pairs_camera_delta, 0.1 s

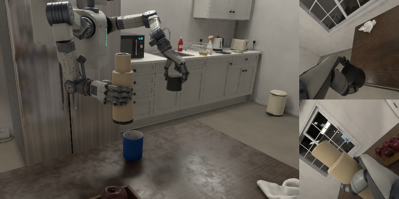R -79 -40 914, 98 2 21, 20 27 -94, 54, tips 15 13 124, 21 83 125, 4 81 125, -13 84 121, -28 89 109. L 119 -98 1191, -5 94 32, -91 -17 37, 64, tips 17 -8 125, 25 -87 125, 7 -87 125, -10 -43 56, -22 -42 51. Camera 539, 4 -95 -32

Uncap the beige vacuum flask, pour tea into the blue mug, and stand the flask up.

R: position x=-14 y=+7 z=-34 rotation rx=-0.4 ry=+3.2 rz=+1.5 grip=-15 thumb thumb_x=+4 thumb_y=+45 thumb_z=-13 index index_x=+0 index_y=-22 index_z=-2 middle middle_x=+0 middle_y=-12 middle_z=-3 ring ring_x=+0 ring_y=-8 ring_z=-1 little little_x=+0 little_y=-3 little_z=+1 | L: position x=+6 y=+21 z=-13 rotation rx=-0.6 ry=+4.3 rz=+1.1 grip=-15 thumb thumb_x=+4 thumb_y=-49 thumb_z=-14 index index_x=-3 index_y=+27 index_z=-4 middle middle_x=-1 middle_y=+25 middle_z=-6 ring ring_x=+0 ring_y=+0 ring_z=+0 little little_x=+1 little_y=+0 little_z=+0
